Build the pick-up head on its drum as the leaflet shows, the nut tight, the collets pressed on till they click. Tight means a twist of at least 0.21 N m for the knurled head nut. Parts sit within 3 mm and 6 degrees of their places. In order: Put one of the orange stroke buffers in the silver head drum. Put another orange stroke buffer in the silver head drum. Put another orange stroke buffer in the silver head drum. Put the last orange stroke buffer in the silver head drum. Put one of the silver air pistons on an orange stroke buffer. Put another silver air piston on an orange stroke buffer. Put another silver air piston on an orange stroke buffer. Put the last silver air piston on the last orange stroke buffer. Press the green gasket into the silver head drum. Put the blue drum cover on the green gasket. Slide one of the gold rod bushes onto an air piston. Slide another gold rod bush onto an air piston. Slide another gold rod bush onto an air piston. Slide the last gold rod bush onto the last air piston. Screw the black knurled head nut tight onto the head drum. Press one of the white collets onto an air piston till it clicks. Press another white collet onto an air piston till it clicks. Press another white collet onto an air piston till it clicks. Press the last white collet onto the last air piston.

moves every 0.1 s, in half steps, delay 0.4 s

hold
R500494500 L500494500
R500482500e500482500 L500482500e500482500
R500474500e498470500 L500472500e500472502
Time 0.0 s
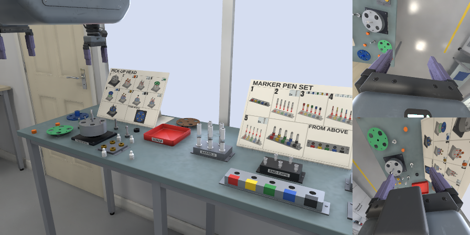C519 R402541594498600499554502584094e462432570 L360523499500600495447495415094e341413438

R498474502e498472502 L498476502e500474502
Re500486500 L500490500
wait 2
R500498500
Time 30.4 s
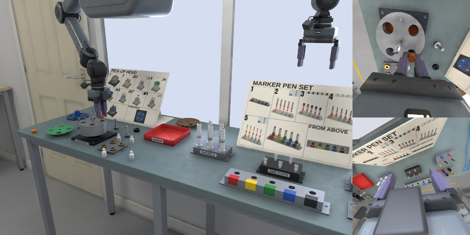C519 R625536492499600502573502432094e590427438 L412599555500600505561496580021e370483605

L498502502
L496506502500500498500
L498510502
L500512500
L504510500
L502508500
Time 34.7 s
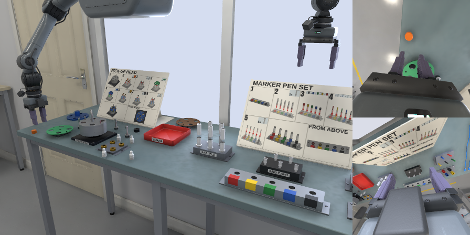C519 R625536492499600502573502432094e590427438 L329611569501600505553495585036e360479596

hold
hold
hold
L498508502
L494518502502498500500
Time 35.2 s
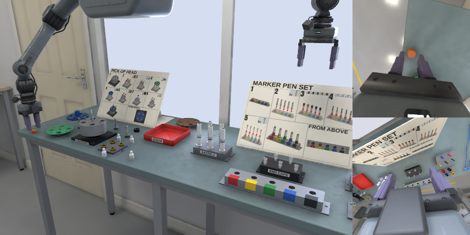C519 R625536492499600502573502432094e590427438 L321617570501600505552496585036e360488591

L496520500
L498516498500500500500
L500508502
hold
hold
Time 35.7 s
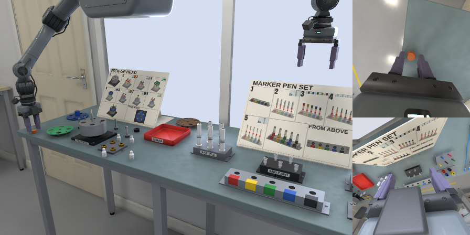C519 R625536492499600502573502432094e590427438 L321620571500600506552495585036e361490590

hold
L500500500500500500464
hold
hold
hold
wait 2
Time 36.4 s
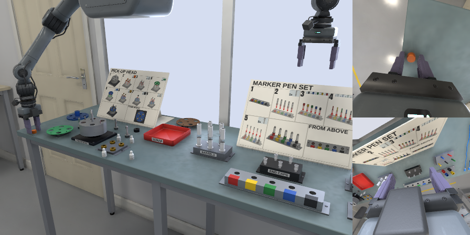C519 R625536492499600502573502432094e590427438 L321621571500600506552495585036e361492589

L500486500
L500462500
L512444497
L539440485500498500500
L566444475
L580450472500496498500
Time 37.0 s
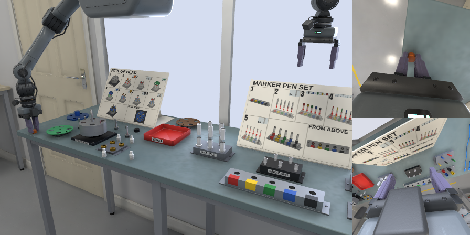C519 R625536492499600502573502432094e590427438 L321620571500600505552495585021e361491589

L589456471
L593460467498498500500
L595462467498496500500
L595462467
L595462469500496498500
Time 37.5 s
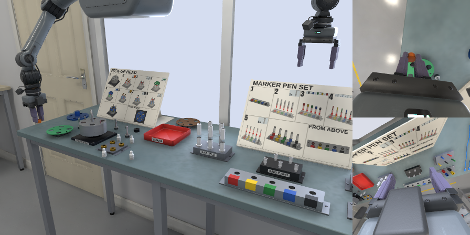C519 R625536492499600502573502432094e590427438 L333605566500600506550495586021e359473597

L595464469
L595468465500498500500
L595472463500496500500
L597476463
L599480466500498500500
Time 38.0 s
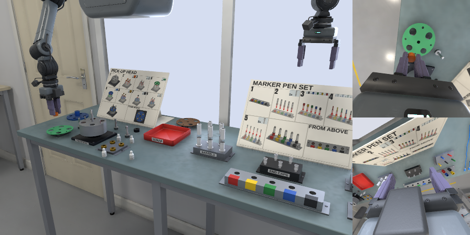C519 R625536492499600502573502432094e590427438 L359594558500600505548495588021e358462599

L597484467500496500500
L593488467
L578498472500498498500
L554516480e522558500
L529538488500498500500
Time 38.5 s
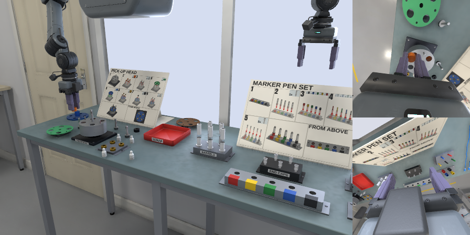C519 R625536492499600502573502432094e590427438 L386586548499600505545495589021e359467600

L512560495
L500562496
L498546502
L498526502
L498512502
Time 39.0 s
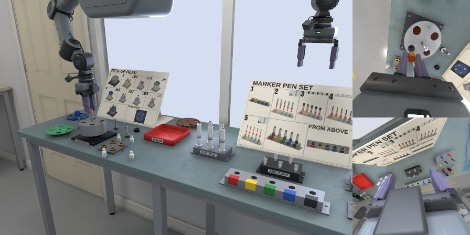C519 R625536492499600502573502432094e590427438 L404589542500600506543495590021e364482599

L498506500
hold
L500500500
hold
hold
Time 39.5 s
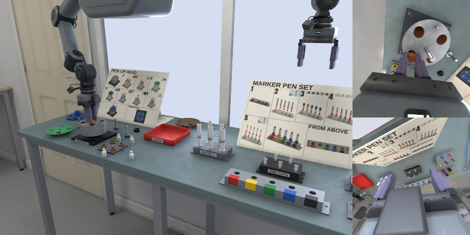C519 R625536492499600502573502432094e590427438 L404600542500600505543495590021e367489598

L502506500
L502514502
L502514502500502500500
L500508502
hold
hold
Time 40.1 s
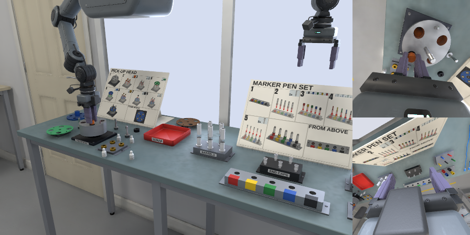C519 R625536492499600502573502432094e590427438 L404601542500600505543495590021e367489598

hold
L500500500500500500514
L500500500500500500512
hold
hold
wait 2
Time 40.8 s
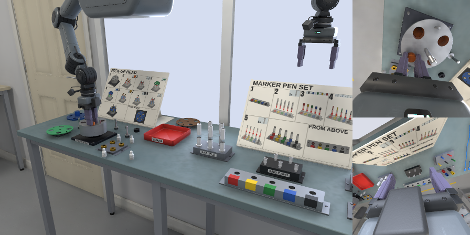C519 R625536492499600502573502432094e590427438 L404603542500600505544496590021e368490598

L500486500
L500462500
L500438504
L503424508
L512430527
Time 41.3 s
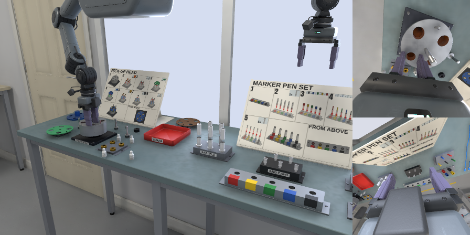C519 R625536492499600502573502432094e590427438 L404602542500600505544495590033e368490598

L528450550
L543476570
L546502580
L544526582
L542542579
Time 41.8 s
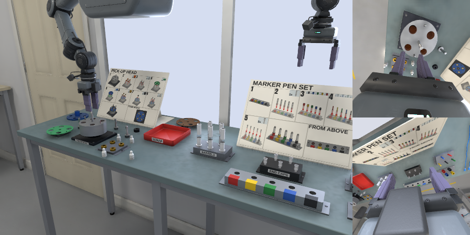C519 R625536492499600502573502432094e590427438 L406586546499600505544496590033e363478600

L539552569
L531560561
L524560546e533538513
L516556531e529534510
L509546517
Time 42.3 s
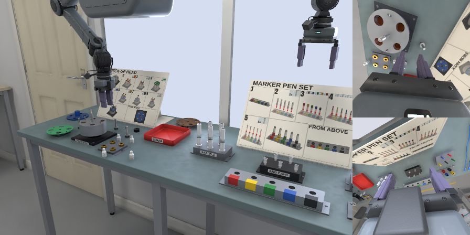C519 R625536492499600502573502432094e590427438 L418590568500600506544495590033e366473605

L502532506
L500518502
hold
L500502498
hold
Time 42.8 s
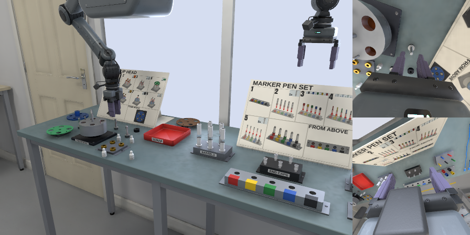C519 R625536492499600502573502432094e590427438 L423605577500600505544496590033e374483608

L500500500
L500504500500498500500
L500512500
L500522500
L500530500
L500532500
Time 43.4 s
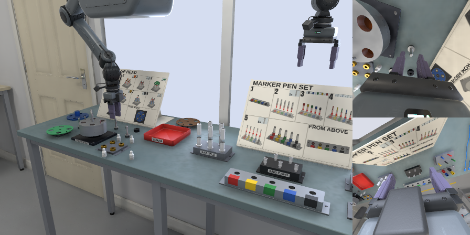C519 R625536492499600502573502432094e590427438 L423607577500600505544495590033e375484608

L498524498
L498514500
hold
hold
L500500500
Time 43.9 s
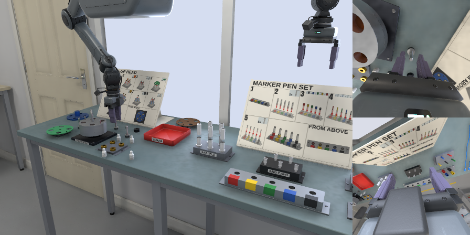C519 R625536492499600502573502432094e590427438 L423613577500600505543496590033e377488607

hold
L500500500500500500467
hold
hold
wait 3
L500486500
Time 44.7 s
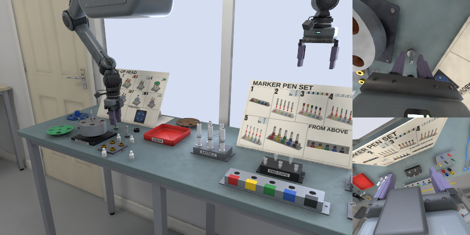C519 R625536492499600502573502432094e590427438 L422615577500600505543496590032e378490607

L500464500
L496440498
L487424493
L469422484
L454430472
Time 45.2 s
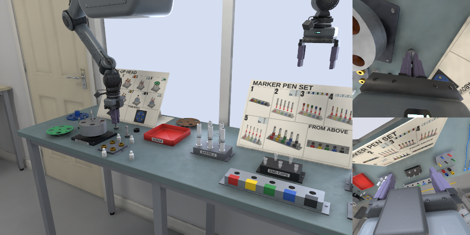C519 R625536492499600502573502432094e590427438 L422614577500600505543496590009e377489607

L443442459
L431458455
L431478459
L439498465
L458512475
